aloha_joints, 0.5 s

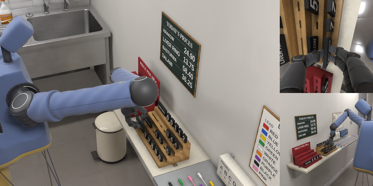R joints 118 41 -123 135 -67 -19 3, 654 -210 77, 41 -3 -91, -91 7 -41, 10, tips 0 -17 176, 15 15 178, -15 15 177. Torso joints 646. Base. Camera -111 -1680 1449, 38 72 -58, 89 -46 1
[2.066, 0.720, -2.150, 2.355, -1.177, -0.328, 0.058, 0.06, 0.000, -0.017, 0.176, 0.015, 0.015, 0.178, -0.015, 0.015, 0.177, 0.646, 0.000, 0.000, 0.000]

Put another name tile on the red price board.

[2.168, 0.625, -2.072, 2.328, -1.216, -0.151, 0.139, 0.00, 0.000, -0.004, 0.170, 0.015, 0.003, 0.173, -0.015, 0.005, 0.174, 0.645, 0.000, 0.000, 0.001]
